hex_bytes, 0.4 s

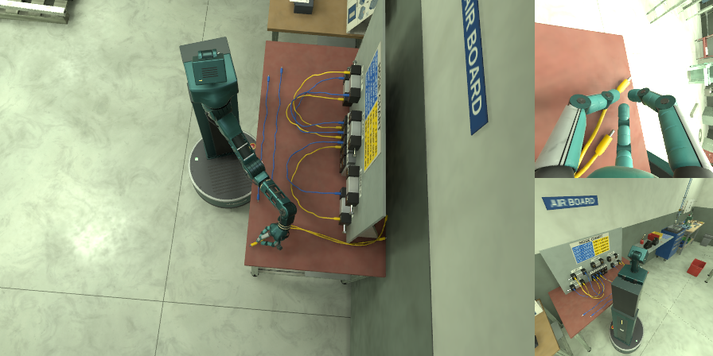R 27 2077 339, -70 67 -25, -61 -37 70, 15, tips 0 -16 152, 14 8 153, -14 8 153. Base. Camera 2122, 3 95 30, 100 -3 0

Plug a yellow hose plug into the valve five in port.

7DB7E78F1800800800E56800800800800800800800800800800800800
